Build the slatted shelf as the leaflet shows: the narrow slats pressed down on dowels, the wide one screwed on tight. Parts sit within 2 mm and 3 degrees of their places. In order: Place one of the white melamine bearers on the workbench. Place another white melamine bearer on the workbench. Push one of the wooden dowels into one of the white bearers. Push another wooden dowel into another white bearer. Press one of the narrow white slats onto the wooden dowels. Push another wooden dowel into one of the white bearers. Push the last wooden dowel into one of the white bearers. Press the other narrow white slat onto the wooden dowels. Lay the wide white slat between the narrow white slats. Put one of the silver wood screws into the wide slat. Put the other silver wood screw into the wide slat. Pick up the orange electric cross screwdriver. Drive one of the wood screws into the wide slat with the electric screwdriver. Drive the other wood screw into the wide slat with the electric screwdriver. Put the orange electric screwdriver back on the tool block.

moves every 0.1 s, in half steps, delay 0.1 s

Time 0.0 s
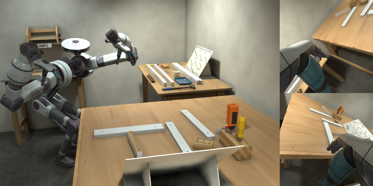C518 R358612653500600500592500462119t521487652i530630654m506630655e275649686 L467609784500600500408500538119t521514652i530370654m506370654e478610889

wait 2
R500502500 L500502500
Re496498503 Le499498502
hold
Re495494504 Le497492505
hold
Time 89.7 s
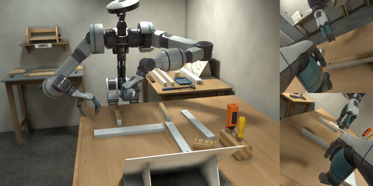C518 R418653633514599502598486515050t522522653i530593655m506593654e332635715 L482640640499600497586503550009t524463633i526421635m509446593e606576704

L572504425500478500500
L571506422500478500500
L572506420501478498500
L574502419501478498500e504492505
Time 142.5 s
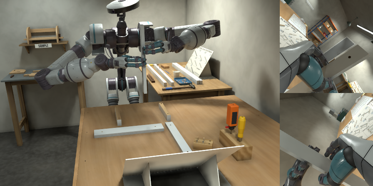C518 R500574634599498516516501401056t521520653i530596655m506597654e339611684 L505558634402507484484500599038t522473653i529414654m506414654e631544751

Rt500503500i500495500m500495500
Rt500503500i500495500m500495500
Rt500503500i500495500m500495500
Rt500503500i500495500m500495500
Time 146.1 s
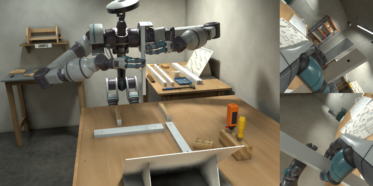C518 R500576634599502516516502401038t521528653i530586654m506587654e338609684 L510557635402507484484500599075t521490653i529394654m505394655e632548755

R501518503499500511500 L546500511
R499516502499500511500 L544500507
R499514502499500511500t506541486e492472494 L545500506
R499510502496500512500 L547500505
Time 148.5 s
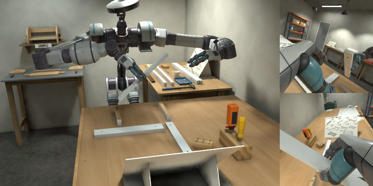C518 R500600641563577510514501401038t522527653i530586654m506586654e345574665 L578587649416553514537536586076t521490653i529394654m505394655e634573775

R500526521494498528500 L548542512481522476500
R501532528494500528500 L540548514482522475500
R498540538496500529500e546482472 L527550517482522475500
R497540544496500529500 L515550519481522476500
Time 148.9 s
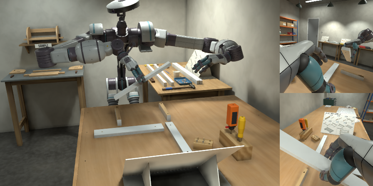C518 R499608646544589507515501401038t522527653i530586654m506586654e356569658 L589599652431570517557539572076t521490653i529394654m505394655e633578770

R497546553497500528500 L499552522481522476500
R496550559495500527500e556496475 L489550526482522475500
R495556561496500525500 L483552527482522475500
R497556562496500525500 L482552529481522476500
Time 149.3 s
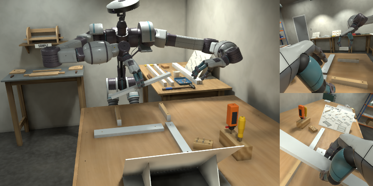C518 R497617656529596505514500401038t522527653i530586654m506586654e364569654 L588609656445582516572538558076t521490653i529394654m505394655e633578770

R499558563498500526500e575510474 L482556529481522476500
R501552562498500526500 L485552528481522476500
R500552559497500523500t504541486i499474492 L485552528483522477500e504486518
R499556558498500521500e575520483 L484550530480520478500
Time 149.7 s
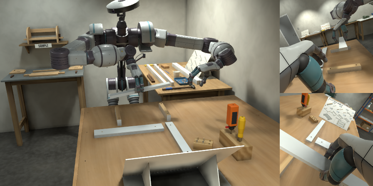C518 R496631670510599502514500401038t522527653i530586654m506586654e382572649 L585622663463592511587530539076t521490653i529394654m505394655e634577774

R496558550498500517500 L483550532480520478500
R495554540498500512500 L480552533481522476500
R496554529500500509500 L481560531483520480500
R497550519e520528501 L487566525484516483500
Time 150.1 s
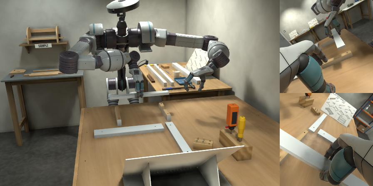C518 R495641678501600500514500401038t522528653i529586654m506586654e390577647 L582632668478598503595521523076t521490653i529394654m505394655e634574777

R500546513 L493568517489510487500
R502538510 L497562510
R502530505 L500548504498502499500
R501524503 L501536503
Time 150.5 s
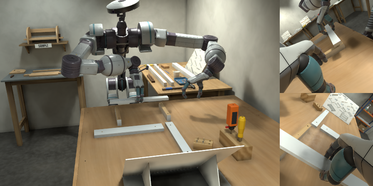C518 R495650681500600501514501401038t522528653i529586654m506586654e393583648 L582646671485599498598515516076t521490653i529394654m505394655e634575780

R499514502t503541486 L500522500
hold
hold
hold
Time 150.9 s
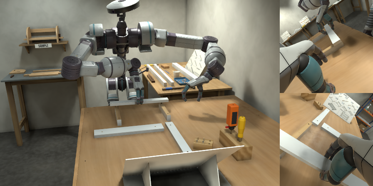C518 R495653681500600501514501401038t522528653i529586654m506586654e393586648 L582649671485599497598515516076t521490653i529394654m505394655e634577779

L502500501
hold
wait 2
R500500500500498500500e500490500
R498504499500496500500
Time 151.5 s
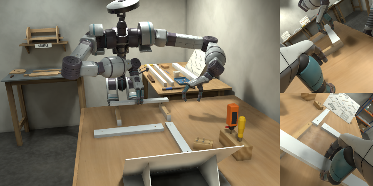C518 R495653681500600501514501401038t522528653i529586654m506586654e393586648 L582649671485599497598515516076t521490653i529394654m505394655e634576779

R499506497
R498508499500498500500
R498506499500498500500
R498504499500498500500
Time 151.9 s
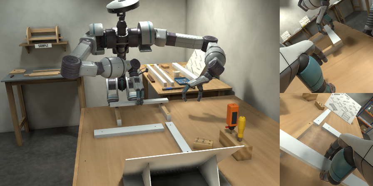C518 R494655681500600501516501401038t522528653i529586654m506586654e392585649 L582650671485599497598515516076t521490653i529394654m505394655e634576779

R498502499
hold
Rt502541486i501474492
hold
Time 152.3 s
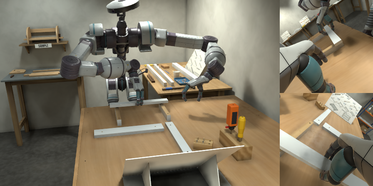C518 R494655680500600501517501401038t522528653i529586654m506586654e392585649 L582649671485599497598515516076t521490653i529394654m505394655e634576779

hold
R502500501
hold
R502500501
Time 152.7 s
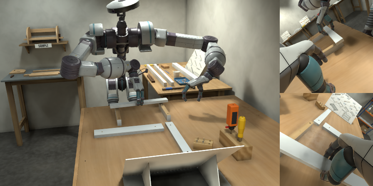C518 R494655681500600501517501401038t520528653i531586654m506587655e392585649 L582649671485599497598515516076t521490653i529394654m505394655e634576779

hold
hold
hold
R500496500t505541486m500484494
R500494500500502500500
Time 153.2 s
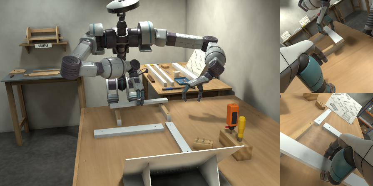C518 R494655681500600501517501401038t520528653i531586654m506587655e392585649 L582649671485599497598515516076t521490653i529394654m505394655e634576779

R500496500499506502500
R500500500499506502500
R500500500499506502500
R500500500500504500500
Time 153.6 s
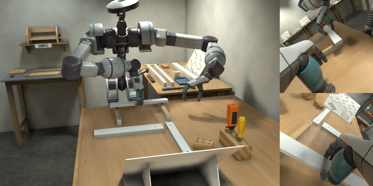C518 R494655680499600500514500401038t521527653i531586654m506587655e393586649 L582649671485599497598515516076t521490653i529394654m505394655e634576779

hold
hold
hold
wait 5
Rt506541486i498475492
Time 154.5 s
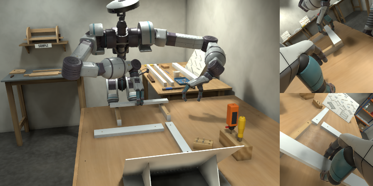C518 R494655680499600500512500401038t521527653i531586654m506587655e394587649 L582649671485599497598515516076t521490653i529394654m505394655e634576779

hold
hold
hold
hold
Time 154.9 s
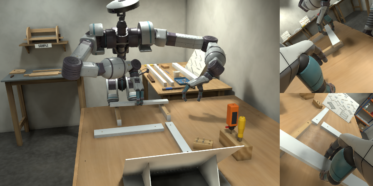C518 R494655680499600500512500401038t522527653i529586654m506586654e394587649 L582649671485599497598515516076t521490653i529394654m505394655e634576779

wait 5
Rt502522495i500487497m500492498
Rt500499500i500499500m500499500
Ri500501500m500501500
hold
Rt500501500i500501500m500501500
hold
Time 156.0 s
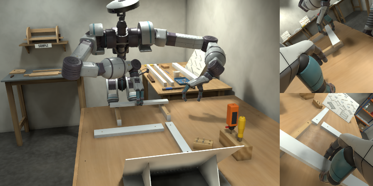C518 R494655680499600500512500401043t522525653i529588655m505588655e394587649 L582649671485599497598515516076t521490653i529394654m505394655e634576779

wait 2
Rt500502499
hold
Ri500499499
Rt500504499i500497499m500498499
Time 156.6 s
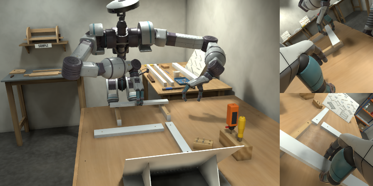C518 R494655680499600500512500401043t522525653i530588655m505588655e394586649 L582649671485599497598515516076t521490653i529394654m505394655e634576779

Rt500509499i500494499m500496499
Rt500516497i500490498m500494498
Rt501521496i500487497m501493498
Rt501519497i500488498
Rt501516497i500490498
Rt501514497i500491498m500495498
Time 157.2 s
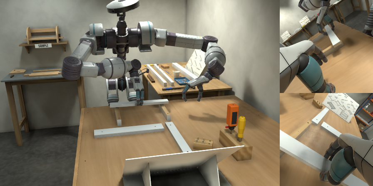C518 R494655680499600500512500401040t522527653i530587654m506587654e394587649 L582649671485599497598515516076t521490653i529394654m505394655e634576779

Rt501511498i500493499m500496499
Rt501508499i500495499m500497499
Rt501507499
Rt500506499i500496499
hold
Rm500498499
Rt501507499
Rt501508499m500497499
Rt501509499i500495499
Rt501510498i500494499m500496499
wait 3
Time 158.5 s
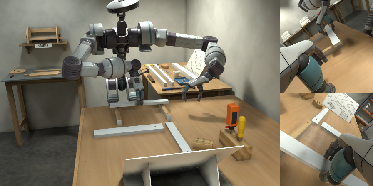C518 R494655680499600500512500401041t522526653i530587654m506587654e394586649 L582649671485599497598515516076t521490653i529394654m505394655e634576779

R500498500t501510499
R500496500
R500496500500496500500
R500498500497492501500
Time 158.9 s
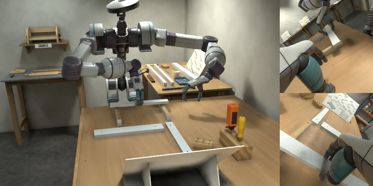C518 R494655680499600500512500401041t522526653i530587654m506587654e394586649 L582649671485599497598515516076t521490653i529394654m505394655e634576779

Rt501508498i499495499m500497499
R500498500t500507499
Rt500506499i500496499
R500498500t500507499i500495499
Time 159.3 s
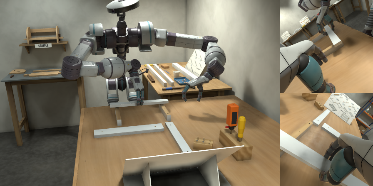C518 R494655680499600499516499401041t522526653i529587654m506587654e393586649 L582649671485599497598515516076t521490653i529394654m505394655e634576779

Rt501508499
R499498502501498498500t501509498
R499498502499496497500
R499498502e499490497
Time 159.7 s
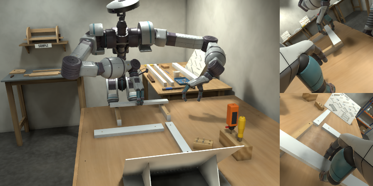C518 R494655680500600499516499401041t522526653i530587654m506587654e393585649 L582649671485599497598515516076t521490653i529394654m505394655e634576779

Rt500510499i500494499
Rt500511498i500493498m500496499
Rt500512498
Rt500511498i500493499
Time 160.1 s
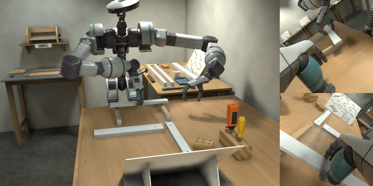C518 R494655681500600499517499402040t522526653i530587654m506587654e393584648 L582649671485599497598515516076t521490653i529394654m505394655e634576779

R500500500
R503500499500498500500
R502502501t501510498
R500502500t501509499i500494499
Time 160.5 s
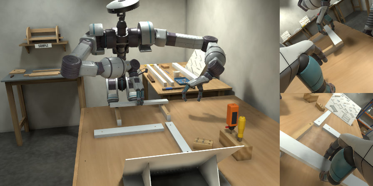C518 R495655680500600499518499402040t522526653i530587655m506587654e393584648 L582649671485599497598515516076t521490653i529394654m505394655e634576779

R499504502t501508499m500497499
R500504500i500495499
R500504500t500507499m500498500
R502504501i500496499
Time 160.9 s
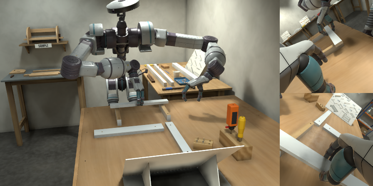C518 R495656681500600499518499402041t522526653i530587655m506587654e392585649 L582649671485599497598515516076t521490653i529394654m505394655e634576779

R499506502
R499506502t500506499
R499506502
Rt500507499i500495499m500497499
Rt500508499i500494499
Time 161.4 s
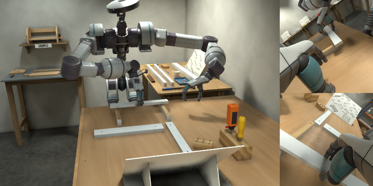C518 R494656681500600499518499402040t522527653i530588654m505588654e392585649 L582649671485599497598515516076t521490653i529394654m505394655e634576779

Rt500509499
Rt500510499i500493499m500496499
R500502500
R500498500t500509498
R499498502500502500500t500508498i500494499m500497499
R499500502t500506499i500495499
R500500500500502500500i500496499
R500500500500502500500i500495499
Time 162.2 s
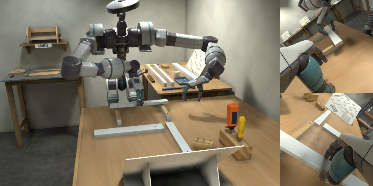C518 R494656681500600499517499401041t522526653i530588654m505588654e393586649 L582650671485599497598515516076t521490653i529394654m505394655e634576779

R500500500500502500500t500508499
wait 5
R500502500
hold
hold
R498506499500498500500
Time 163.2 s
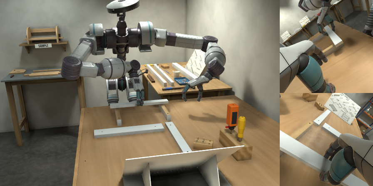C518 R494656681500600499516499401041t522526653i530587654m505587654e393586649 L582649671485599497598515516076t521490653i529394654m505394655e634576779

R498508499500496500500
R498508499
Rt501509499
Ri500494499
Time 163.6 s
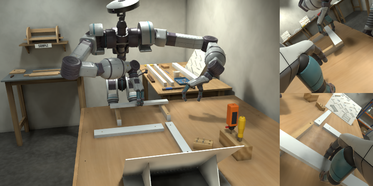C518 R494656681500600499518499402041t522526653i530587654m505587654e392586649 L582649671485599497598515516076t521490653i529394654m505394655e634576779

Rt501510499
Rt501507499i500496499m500498500
Rt500502500i500499500m500499500
Rt500499500i500501500m500501500
hold
Rt500499500i500501500m500501500
Rt500499500i500501500m500501500
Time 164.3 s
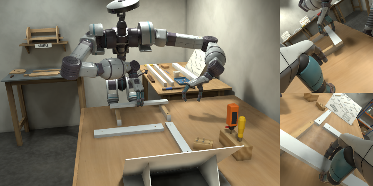C518 R494657681500600499518499402043t522525653i530588654m505588654e392586649 L582649671485599497598515516076t521490653i529394654m505394655e634576779

Rt500497500i500503500m500503500
Rt500493500i500507500m500508500
Rt500491500i500510500m500511500
Rt499493500i500509500m500509500
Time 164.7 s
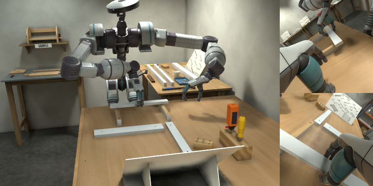C518 R494657681500600499518499402053t522520653i530594654m505594654e392586649 L582649671485599497598515516076t521490653i529394654m505394655e634576779

hold
hold
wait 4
R500482500
R499462497e499472493
